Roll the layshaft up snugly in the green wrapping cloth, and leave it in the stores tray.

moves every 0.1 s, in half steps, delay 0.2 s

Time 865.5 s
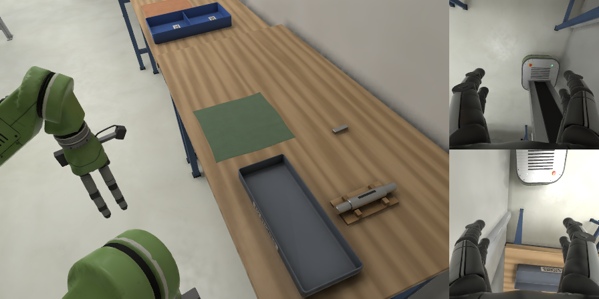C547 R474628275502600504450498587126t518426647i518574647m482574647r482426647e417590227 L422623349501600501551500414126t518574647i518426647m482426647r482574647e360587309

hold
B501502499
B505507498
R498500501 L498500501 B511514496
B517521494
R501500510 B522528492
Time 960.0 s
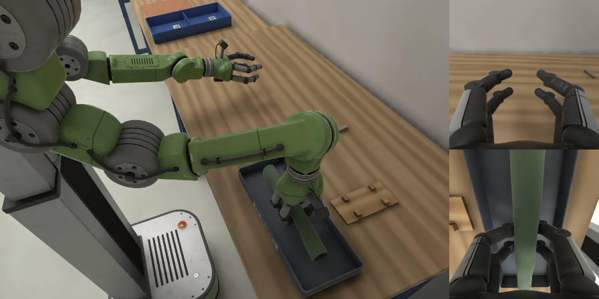C547 R527649338496600502407497465000t519492642i518507642m482508643r482493642e453593338 L510631468592525531532500405040t518528647i518472647m482472647r482528646e389589426

R496504508502500499500
R497504505
R499506503
R498506501
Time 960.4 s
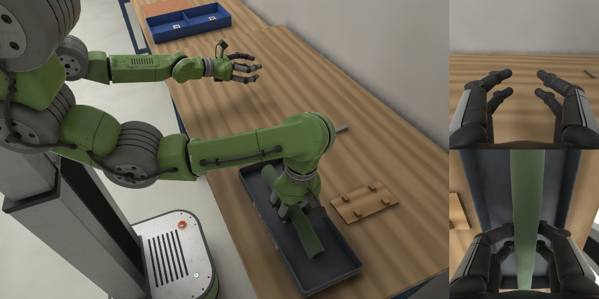C547 R526652339496600503407497465000t519492642i518507642m482508643r482493642e452594338 L510631469592525531532500405040t518528647i518472647m482472647r482528646e389589426

R497506499
R496506499
R496504501
R498500501
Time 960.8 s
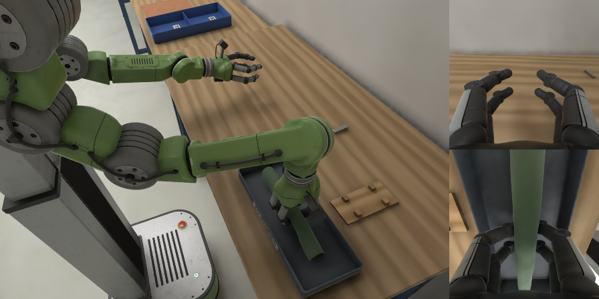C547 R526654339496600503406497465000t519492642i518507642m482508643r482493642e452594338 L510631468592525531532500405040t518528647i518472647m482472647r482528646e389589426

R498498501
hold
hold
hold
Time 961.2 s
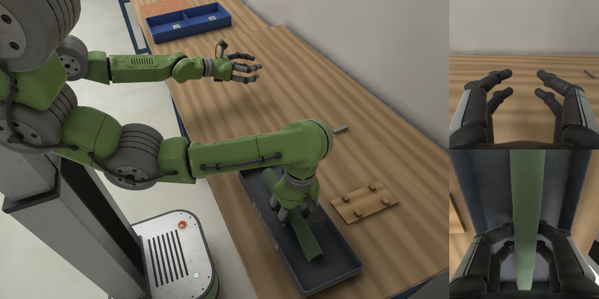C547 R526655339496600503406498465000t519492642i518507642m482508643r482493642e452595338 L510631469592525531532500405040t518528647i518472647m482472647r482528646e389589426

R498498501t500521489i500468479m500467479r500531480
Rt500508497i500484492m500483492r500515493
Rt500493503i500506502m500505502r500494503
Rt500488504i500514504m500513503r500486504
Rt500488504i500516504m500514503r500485504
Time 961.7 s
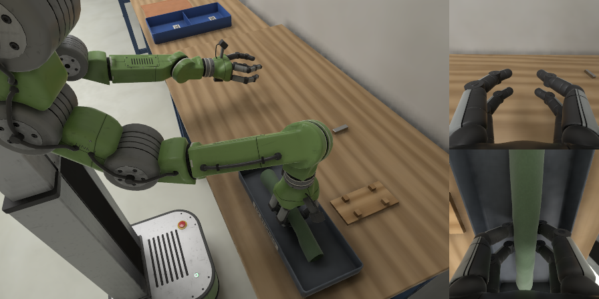C547 R526656339496600503406498465001t519490643i518507643m482509644r482492643e452595338 L510631468592525531532500405040t518528647i518472647m482472647r482528646e389589426

Rt499492502i500512502m500511502r500488502
Rm500506501r500494501
Rt500499500i500504500m500501500r500499500
Rt500502499i500502500m500498499r500503499
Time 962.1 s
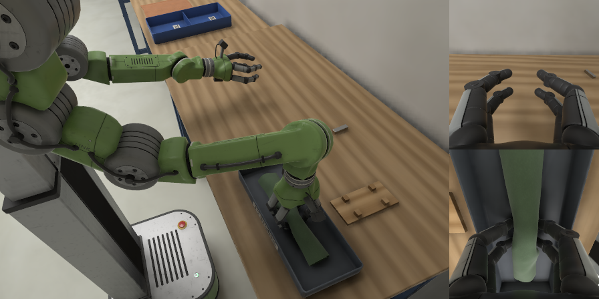C547 R526655339497600503407498465031t518477648i518523647m482524647r482476647e452595338 L510631469592525531532500405040t518528647i518472647m482472647r482528646e389589426

Rt500504499i500500499m500497499
Rt500507498i500492498m500492498r500508498
Rt500509497i500487496m500488496r500513496
Rt500510497i500485496m500486496r500514496
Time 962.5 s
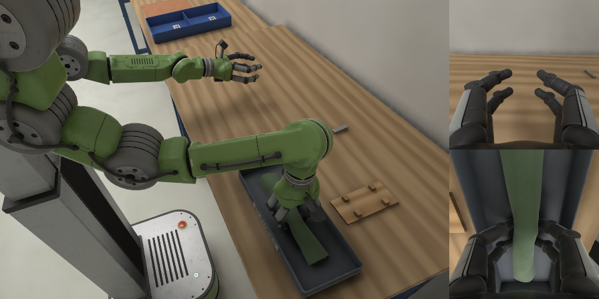C547 R526655339496600503407498465029t518479647i518523647m482522646r482477647e452595338 L510631469592525531532500405040t518528647i518472647m482472647r482528646e389589426

R497498499t500508497i500488496m500489496r500512496
Rt500505498i500493498m500494498r500507498
R497498499t500504499i500494499m500495499r500506499
Rt500505498i500493498m500494498r500507498
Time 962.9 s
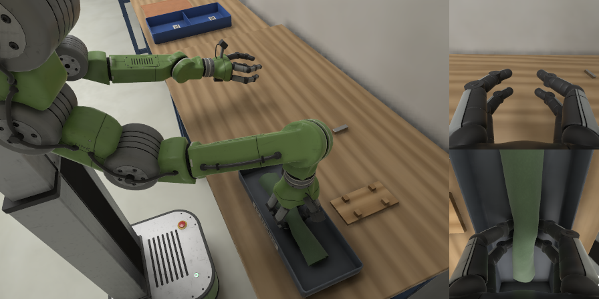C547 R526655339496600503406498465026t518480646i518521646m482521646r482478646e452595338 L510631469592525531532500405040t518528647i518472647m482472647r482528646e389589426

Rt500507498i500491497m500491498r500510497
R497498499r500509497
hold
Ri500491498
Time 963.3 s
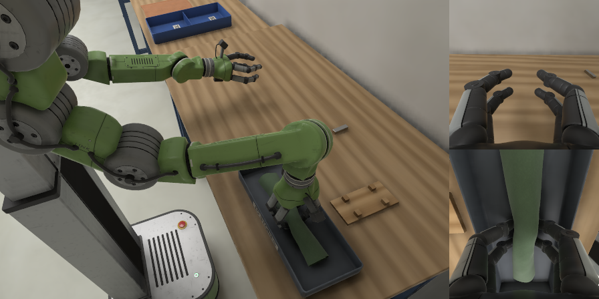C547 R526655339496600503406498465026t518479646i518521646m482522646r482478646e452595338 L510631469592525531532500405040t518528647i518472647m482472647r482528646e389589426

Rt500506498i500492498m500492498
Rr500508498
Rm500493498
Ri500493498r500507498
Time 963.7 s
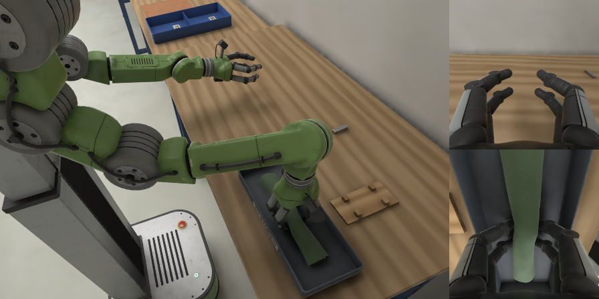C547 R526655339496600503406498465026t518479646i518521646m482522646r482478646e452595338 L510631469592525531532500405040t518528647i518472647m482472647r482528646e389589426

Rt500505499
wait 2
Rt500504498i500494498m500494498r500506498
Rt500499499i500500499m500500499r500500499
Rt500493500i500507500m500506500r500494500
Rt500490500i500510500m500509500r500491500
Ri500510501r500492501
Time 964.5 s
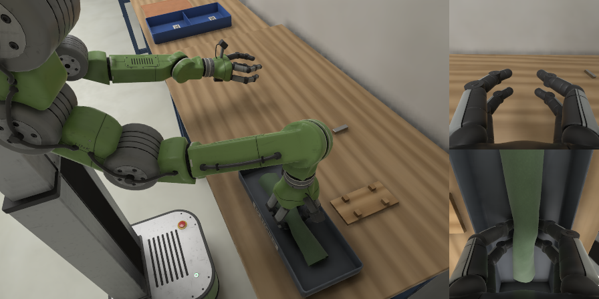C547 R526655339496600503406498465028t518478646i518522646m482522646r482477646e452595338 L510631469592525531532500405040t518528647i518472647m482472647r482528646e389589426

R497498499i500508500
Ri500506500r500499500
Ri500505500
hold
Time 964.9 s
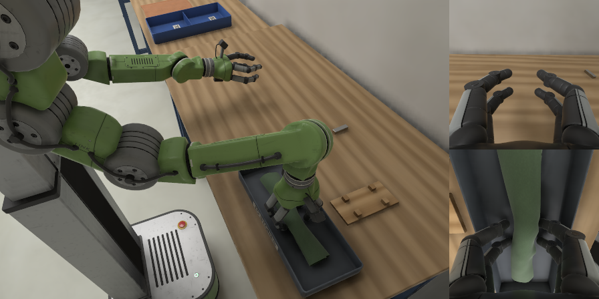C547 R526655339496600503407498465045t518469646i518530646m482530646r482469647e452595338 L510631469592525531532500405040t518528647i518472647m482472647r482528646e389589426

Ri500504501
Ri500503501
hold
hold
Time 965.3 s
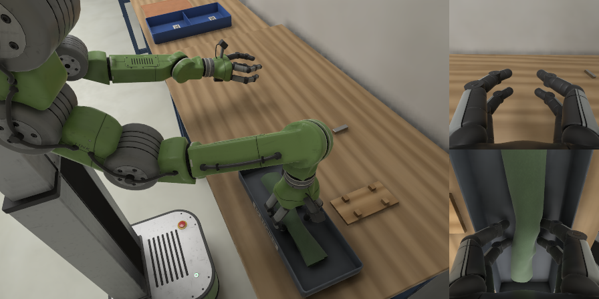C547 R526655339496600503407498465048t518469646i518532647m482531646r482469646e452595338 L510631469592525531532500405040t518528647i518472647m482472647r482528646e389589426

hold
Rt500495500i500508500m500506500r500494500
R496496499t500489500i500515499m500512500r500488500
Rt500490500i500517499r500489500
R495496497i500515499
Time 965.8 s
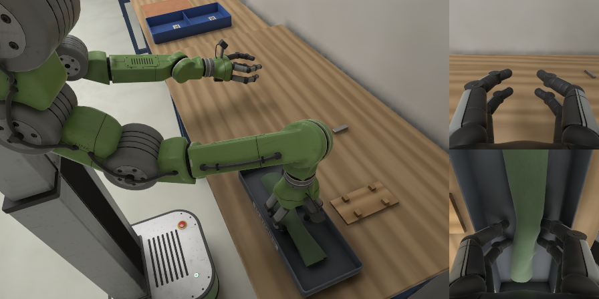C547 R526655339496600503407498465050t518467646i518533647m482532646r482468646e452595338 L510631469592525531532500405040t518528647i518472647m482472647r482528646e389589426

R497494499
R497492499
R498490501i500504500
R497484499i500503500
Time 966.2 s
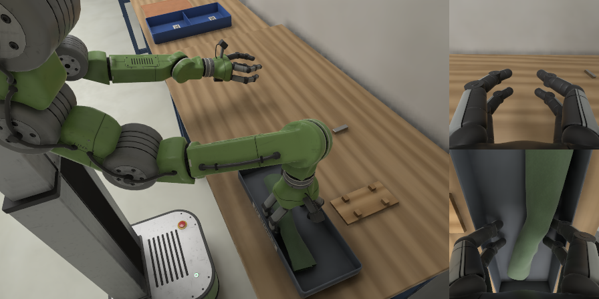C547 R526654339496600503407498465074t518458646i518547646m482542646r482458646e452595338 L510631469592525531532500405040t518528647i518472647m482472647r482528646e389589426

R498476501i500501500
R498468501
R498466501i500499500
R497464499i500499500
